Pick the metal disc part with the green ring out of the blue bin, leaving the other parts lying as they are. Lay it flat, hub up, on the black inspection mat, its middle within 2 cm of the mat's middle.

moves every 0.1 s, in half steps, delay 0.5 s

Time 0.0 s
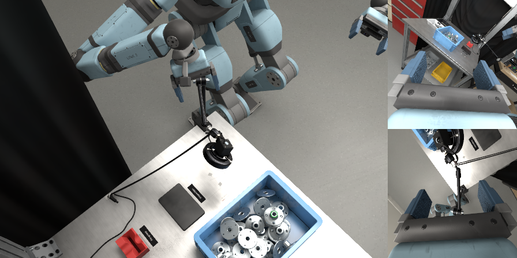C561 R490725403524590464404517477094e398738440 L622743457456507411415465539094e685732590

hold
R500498500 L500496500
R500490500e500490500 L500490500e500490500
R500478500e500478500 L500480500e500478500
R500468500e500468503 L500468500e500468500
R500460500e500460500 L500460500e500460500
R500452500e500454497 L500452500e502454499
R500448500e500450494 L500448500e503450500
R500450500e500452497 L500450500e502452499
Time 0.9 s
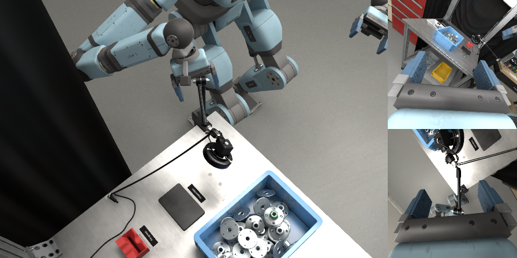C561 R490724403525590464404517477094e398737440 L622742457456507411415465539094e685731590

R500456500e500458500 L500456500e500456500
R500458500e500460500 L500458500e500458500
R500458500e500458500 L500460500e500458500
R500458500e500458500 L500458500e500458500
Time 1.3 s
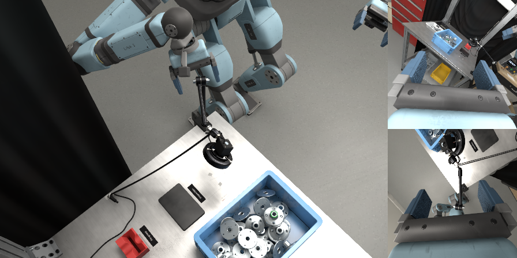C561 R490714403525590464404517477094e398729440 L622731457456507411415465539094e685722590

R500460500e498460501 L500460500e500460500
R500460500e500460500 L500460500e500460500
R500458500e500458500 L500458500e500458500
R500458500e500458500 L500456500e500458500
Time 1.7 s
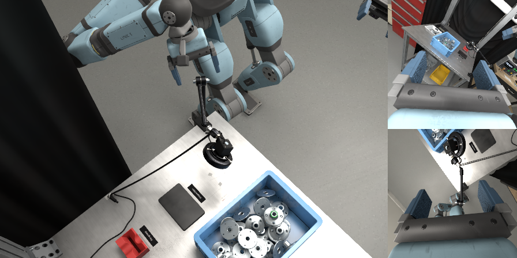C561 R490705403524590464404517477094e398719439 L622723457456507411415465539094e685712589

R500460500e500460500 L500458500e500460500
R500462500e500462503 L500464500e500462500
R500458500e500458500 L500460500e500458500
R500460500e498458501 L500460500e500460500
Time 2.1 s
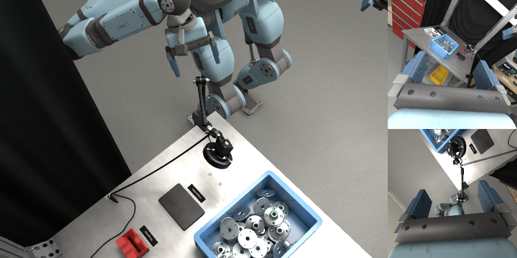C561 R490694403524590464404517477094e398709439 L622712457456507411415465539094e685703589

R500460500e500460500 L500460500e500460500
R500462500e500462500 L500460500e500462500
R500462500e500462500 L500462500e500462500
R500468500e500466503 L500468500e498466501
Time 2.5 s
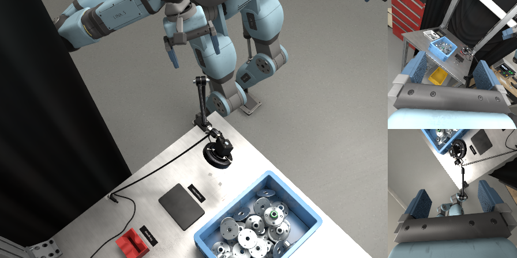C561 R490685403525590464404517477094e398700439 L622703457456507411415465539094e685694589

R500474500e499470508 L500474500e496472501
R500484500e500482506 L500484500e497482500
Re500494503
hold
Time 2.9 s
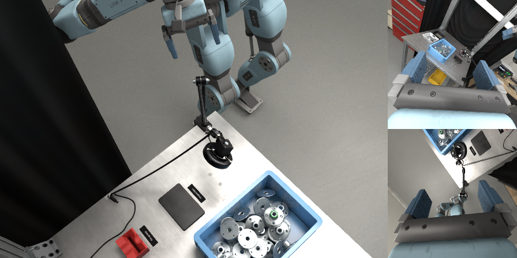C561 R490678403525590464404517477094e398691439 L622695457456507411415465539094e685685589

hold
hold
hold
R506512492498504494496
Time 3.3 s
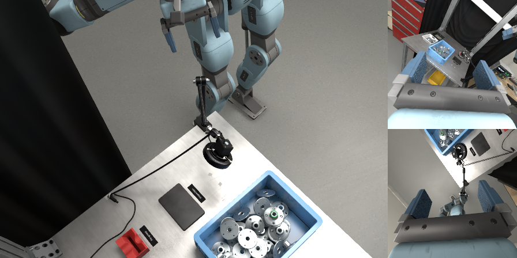C561 R490672403525590464404517477094e398685440 L622690458456507411415465539094e684679590

R514528483495508488492
R520544472493512485500
R527554464491516481494
R534566454489520478500
R540574449489522478496
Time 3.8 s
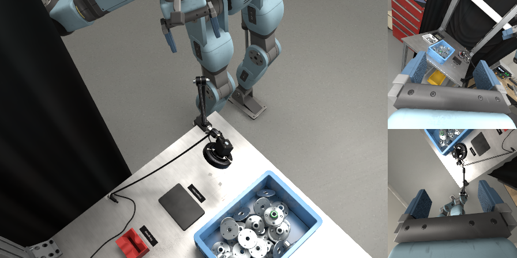C561 R490672403525590464404517477094e398685440 L622690457456507411415465539094e684679590

R545578445491522481500
R548576445493522482496e529536493
R548576445494522484500e539544490
R548576445495522488496e548548485
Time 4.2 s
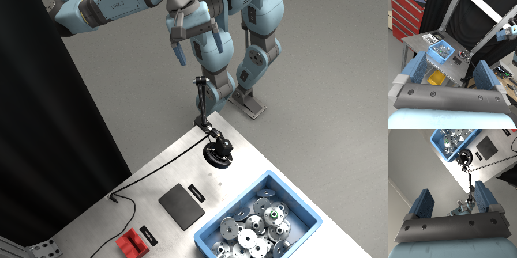C561 R494679398530586459405525483082e398691445 L622690457456507411415465539094e684679590

R546576444498522491500e558552481
R549574444500522494496e565556483
R549576444502522496500e573556484
R548576445503520497495e578554485
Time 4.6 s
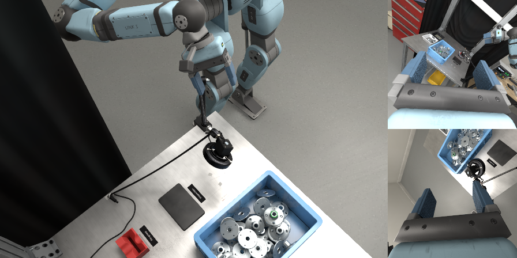C561 R504698385534577447408539498074e402699446 L622690457456507411415465539094e684679590

R546576446504520502500e580550486
R546576446505522503496e586544483
R548576448508522503500e589538481
R548578448511522506496e592532478
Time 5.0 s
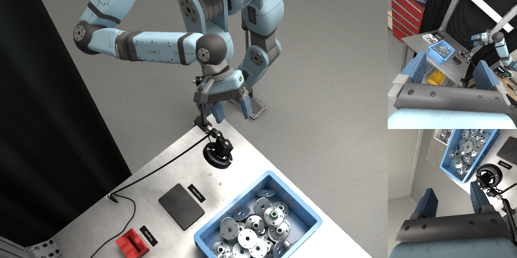C561 R515715373530574440412545513066e415710442 L622690457456507411415465539094e685679590

R546580449514522509500e597524477
R545580451515522511497e599518477
R541582453517522514500e602510474
R538582456520522517500e607502471
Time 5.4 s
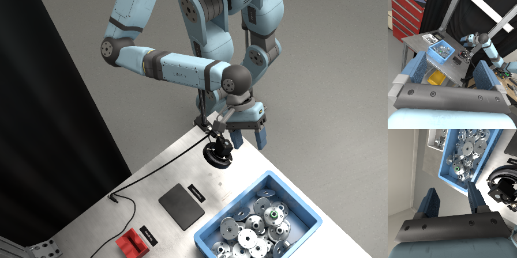C561 R524730363521576439414545526057e432721439 L622690457456507411415465539094e685679590

R535580458521522518500
R532574464521522518500
R526562472519518515500
R517548480516514512500
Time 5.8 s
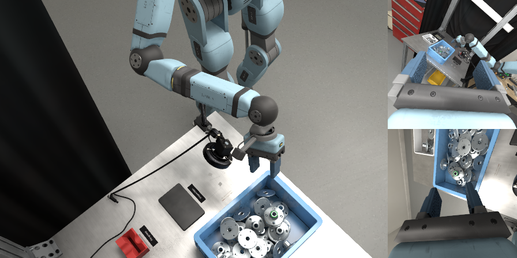C561 R535750350505583445418535546050e453726435 L622690457456507411415465539094e684679590

R511532488512510508500
R506520492508508506500
R505510496
hold
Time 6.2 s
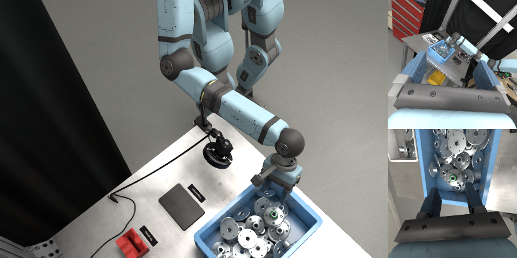C561 R543767341485590459424516563050e477725428 L622690457456507411415465539094e684679590

hold
hold
R493520495497500503500
R489542488494500505500
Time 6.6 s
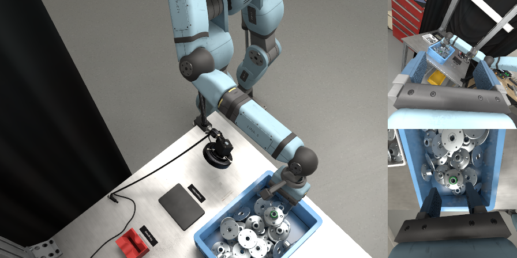C561 R546776338475592470429504570050e489721424 L622690457456507411415465539094e684679590

R488556486494500505500
R490560485493500504500
R488552486
R492540491
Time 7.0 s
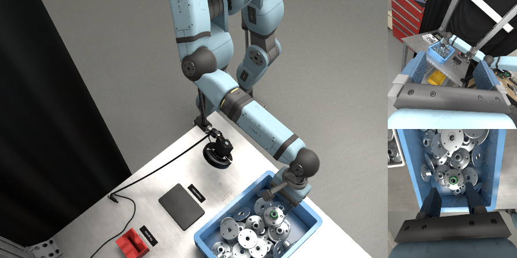C561 R546776338475592470429503570050e490721424 L622690458456507411415465539094e685679590

R495526494
R497514497
R500504497
R500502500
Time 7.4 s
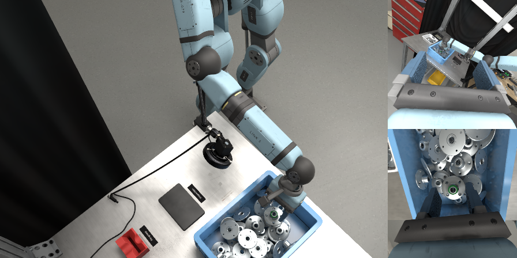C561 R544786335471590466429504570050e494720424 L622690457456507411415465539094e685679590

hold
R500500500500500500460
R500500500500500500460
R500500500500500500460
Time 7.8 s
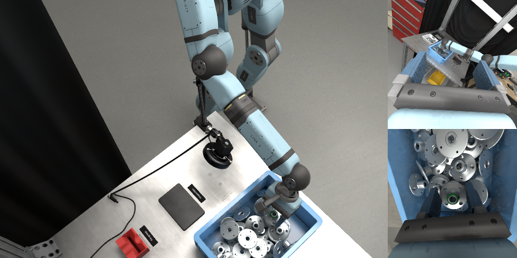C561 R542794333471589465429505570050e497719424 L622690457456507411415465539094e685679590

R500500500500500500460
R500500500500500500476
hold
R500498500
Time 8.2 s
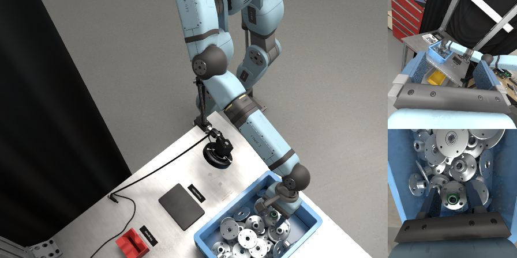C561 R542794333471589465429505570050e498718424 L622690457456507411415465539094e685679590

R500490500
R500478500
R499462498
R500450500
R500454500
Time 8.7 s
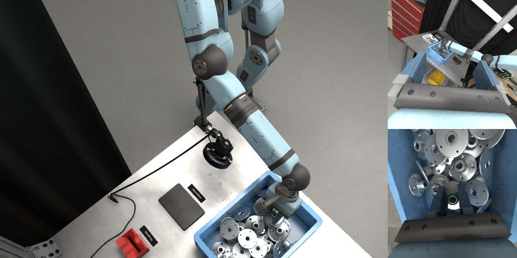C561 R542794333471589465429505570024e498718424 L622690457456507411415465539094e685679590

R500464500
R500478500
hold
hold
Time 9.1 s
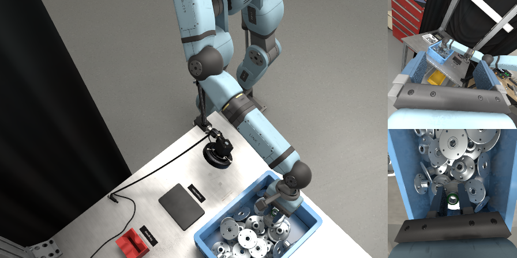C561 R542789333471589465429505570024e495719424 L622690457456507411415465539094e685679590

hold
R495482491500494500500
R486464483500488500500
R470454478500482500500
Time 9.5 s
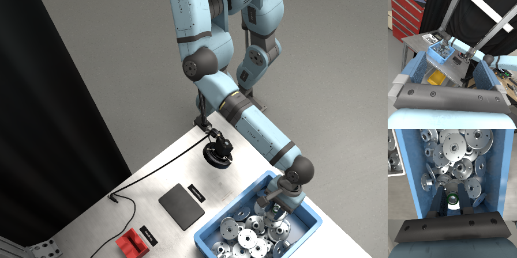C561 R542781333471589465429504570024e491720423 L622690457456507411415465539094e685679590

R455452476502476499500
R435454474502472499500
R418462476501468502500
R406480481501468502500
R402494488500470500500
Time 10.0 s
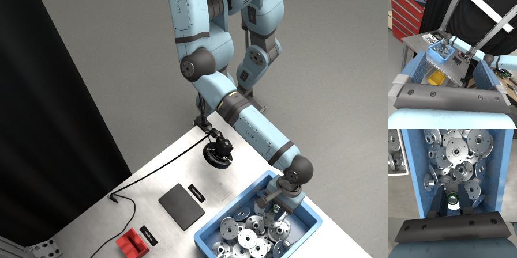C561 R541778331473589464426504567024e488719422 L622690457456507411415465539094e685679590

R401506496500472500500
R402516503500472503500e408494522
R404524509500472503500e412492527
R407532515500472500500e412486529
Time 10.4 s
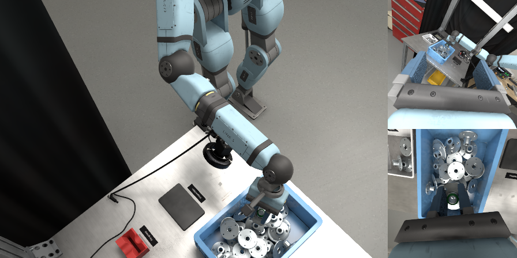C561 R527768326481589460413504550024e472718420 L622690457456507411415465539094e685679590

R411538522500472500500e417484533
R416544528498472501500
R422552536497470503500
R433558542497470503500
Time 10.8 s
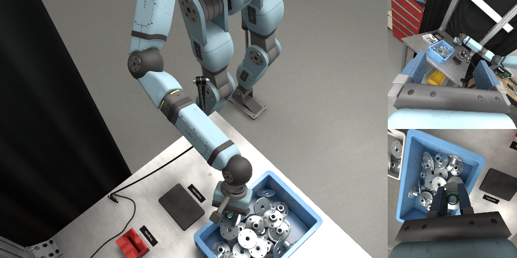C561 R506769325489589457404503529024e450716423 L622690457456507411415465539094e685679590

R446566547498468501500
R458568550498466501500
R473564545498470501500
R486558536497476500500
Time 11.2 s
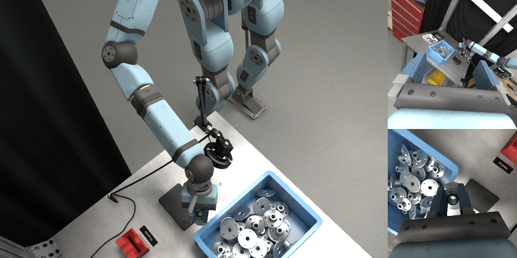C561 R486777329498589455400502508024e432713430 L622690457456507411415465539094e685679590

R494550527497486500500
R499542517e512522514
R499530508
R501516502
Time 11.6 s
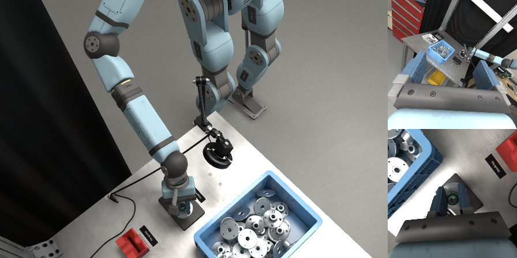C561 R474791339508588454401501483024e420710437 L622690457456507411415465539094e685679590

R500506500
hold
hold
hold
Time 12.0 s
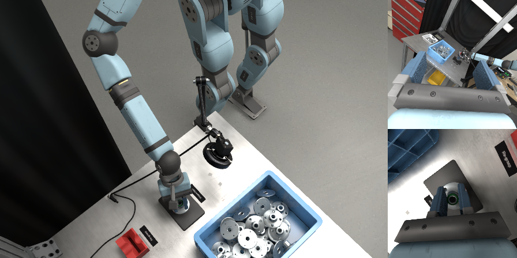C561 R472803345514588454404500471024e419712440 L622690457456507411415465539094e685679590

R500500500
R500506500
R500508500
R500508500
R500508500
R500506500
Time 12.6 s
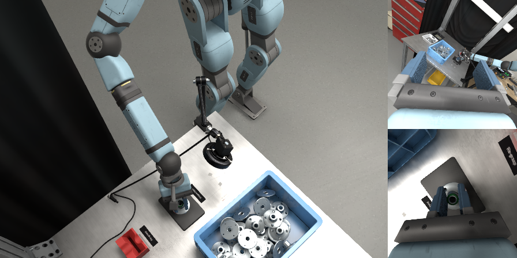C561 R472805345514588454404500472024e421713440 L622690457456507411415465539094e685679590

R500500500
hold
hold
hold
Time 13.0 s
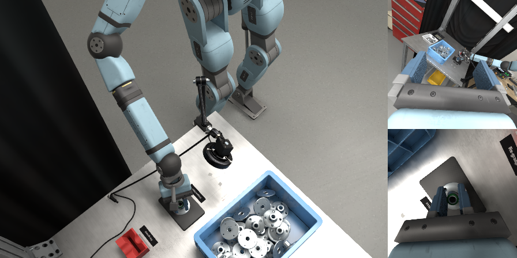C561 R472807345514588454404500472024e422714440 L622690457456507411415465539094e685679590

hold
hold
R500500500500500500532
hold
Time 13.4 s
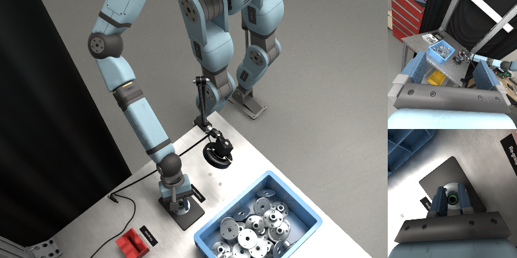C561 R472807345514588454404500472024e422714440 L622690458456507411415465539094e685679590

hold
hold
hold
hold
R500496500500500500508
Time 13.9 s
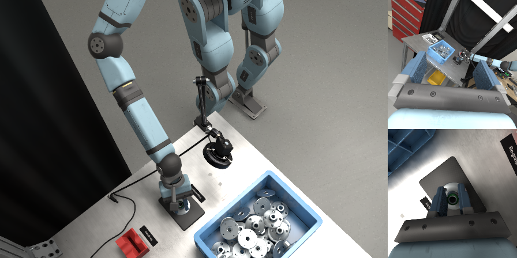C561 R472807345514588454404500472024e422714440 L622690457456507411415465539094e685679590

R500482500
R503468497500500500508
R508454488
R516444478500500500507
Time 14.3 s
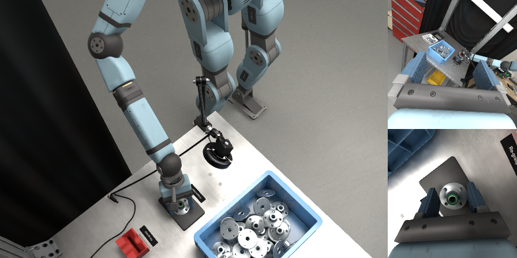C561 R472807345514588454404500472056e422714440 L622690457456507411415465539094e685679590

R525436468
R530436461500500500508
R528444459e515490474
R527454464502500499507e518498479
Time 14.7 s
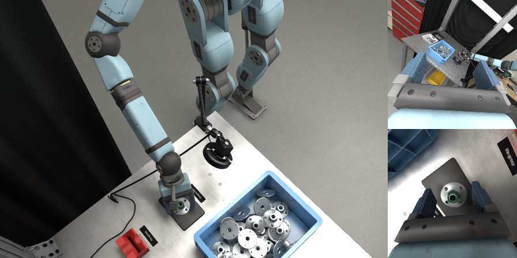C561 R472803345514588454404500472072e420712440 L622690457456507411415465539094e685679590

R523468472
R517480480
R508490491
hold
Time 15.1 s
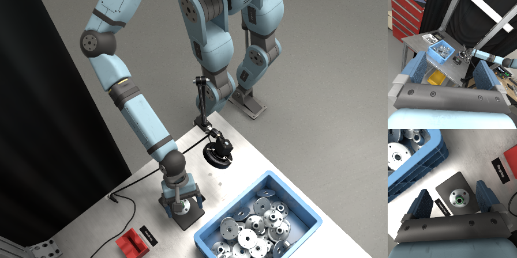C561 R477790338513587453404500472087e419707435 L622690457456507411415465539094e685679590

hold
hold
hold
hold
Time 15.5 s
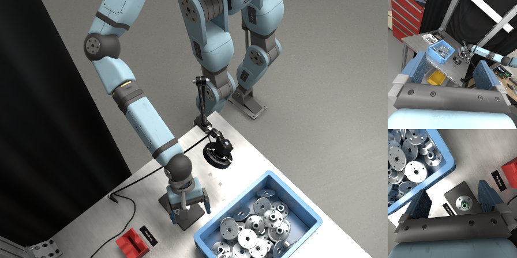C561 R482782332514588454404500472094e423707431 L622690457456507411415465539094e685679590

hold
hold
hold
hold
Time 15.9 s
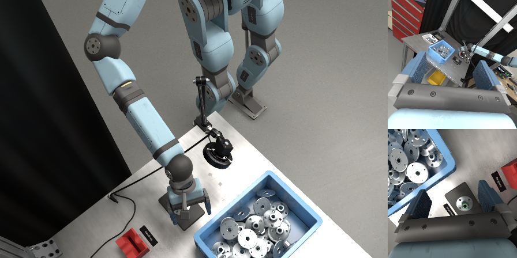C561 R482782332514588454404500472094e423707431 L622690458456507411415465539094e685679590

hold
hold
hold
hold
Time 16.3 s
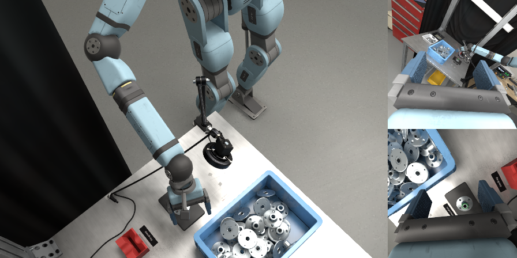C561 R482782332514588454404500472094e423707431 L622690457456507411415465539094e685679590

done
